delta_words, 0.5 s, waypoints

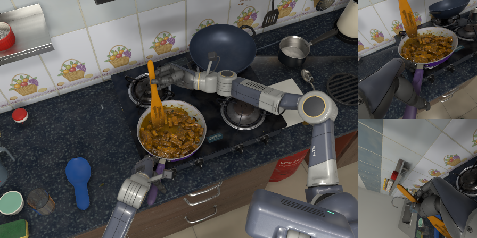R -104 950 745, -89 -10 -44, -45 23 86, 0, tips 16 39 124, 22 55 126, 3 52 126, -12 50 121, -27 48 109. L -93 1163 502, 36 93 10, 27 -1 -96, 93, tips 15 7 124, 24 -100 125, 6 -101 125, -10 -40 66, -21 -39 59. Base. Camera 1351, -2 85 53, 100 2 0

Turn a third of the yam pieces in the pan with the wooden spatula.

R right 0t501527487i498483492m501493496r500496499l499500500 L right 1 up 1 near 1 tipaway 0 open 1t500501500i501501500m500500500r500500500l500500499 B500500500
